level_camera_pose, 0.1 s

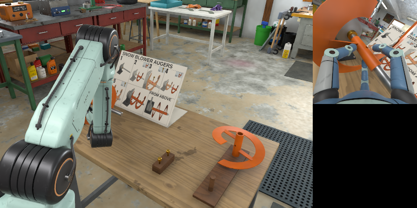R -259 557 973, -27 1 96, 96 0 27, 44, tips 0 -31 147, 25 15 146, -26 15 146. Base. Camera 694, 1 49 87, 100 -2 0
R435639493473501596596500527044t500500500i500500500m500500500 B500500500

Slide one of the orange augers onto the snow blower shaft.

R434639494473501596596500527046t500498500m501500500
